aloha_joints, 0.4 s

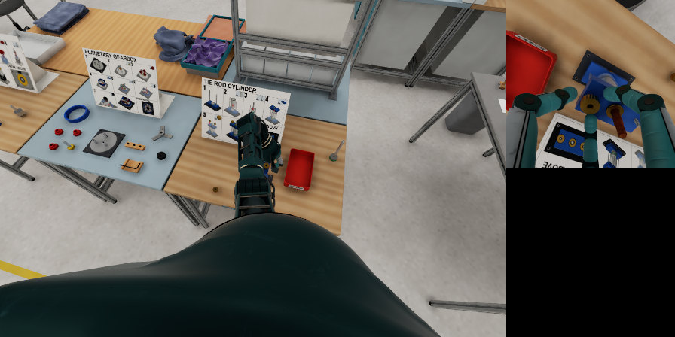R joints -15 35 56 -38 -102 -76, 546 58 955, 0 0 -100, 6 100 0, 41, tips 0 -29 152, 25 14 152, -25 14 153. Torso joints 842. Base. Camera 95 14 1720, 48 11 -87, 21 -98 0
[-0.266, 0.613, 0.970, -0.671, -1.783, -1.325, 0.28, 0.000, -0.029, 0.152, 0.025, 0.014, 0.152, -0.025, 0.014, 0.153, 0.842, 0.000, 0.000, 0.000]

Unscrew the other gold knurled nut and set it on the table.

[-0.220, 0.808, 0.585, -0.458, -1.930, -0.742, 0.29, 0.000, -0.029, 0.153, 0.025, 0.015, 0.153, -0.025, 0.015, 0.153, 0.842, 0.000, 0.000, 0.000]
